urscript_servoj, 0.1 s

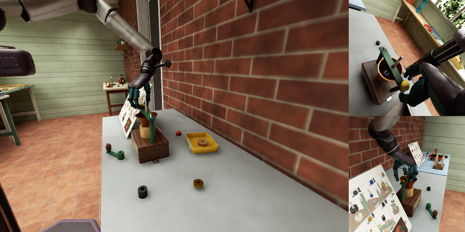R joints -2 71 -37 75 17 74 138, 467 -216 189, 1 0 -100, -99 -17 -1, 43, tips 15 18 124, 24 76 125, 6 76 125, -10 40 66, -21 39 60. Torso joints 916. Base. Camera 98 -793 348, 67 68 -31, 71 -71 -2
servoj([-0.0420, 1.2426, -0.6505, 1.3099, 0.3051, 1.2931, 2.4111])
rq_move(141)
set_thumb([0.015, 0.018, 0.124])
set_index([0.024, 0.076, 0.125])
set_middle([0.006, 0.076, 0.125])
set_ring([-0.010, 0.040, 0.066])
set_little([-0.021, 0.039, 0.060])
set_torso([0.916])
set_base([0.000, 0.000, 0.0000])

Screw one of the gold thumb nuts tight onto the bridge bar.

servoj([-0.1779, 1.1788, -0.6579, 1.5081, 0.1102, 0.9666, 2.1153])
rq_move(150)
set_thumb([0.015, 0.023, 0.124])
set_index([0.024, 0.070, 0.125])
set_middle([0.006, 0.070, 0.125])
set_ring([-0.010, 0.041, 0.066])
